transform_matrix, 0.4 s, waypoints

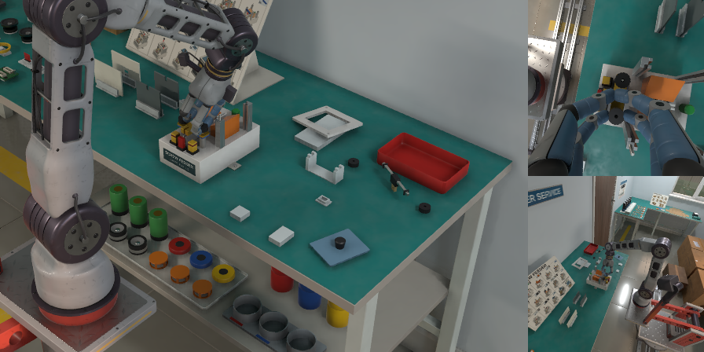R 691 20 122, -7 37 -93, 98 19 0, 0, tips 18 -6 143, 18 4 142, -18 17 146, -18 -17 146. Base. Camera -389 -1053 1100, 62 51 -59, 64 -76 2
matrix: -0.177 0.982 -0.071 0.691 0.910 0.191 0.369 0.020 0.375 0.001 -0.927 0.122; gripper: 0.000; thumb: 0.018 -0.006 0.143; index: 0.018 0.004 0.142; middle: -0.018 0.017 0.146; ring: -0.018 -0.017 0.146
base: 0.000 0.000 0.000

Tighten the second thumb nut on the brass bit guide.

matrix: -0.012 1.000 -0.004 0.694 0.927 0.012 0.376 0.020 0.376 0.000 -0.927 0.122; thumb: 0.018 0.004 0.137; index: 0.018 -0.013 0.133; middle: -0.018 -0.014 0.130; ring: -0.018 0.015 0.130
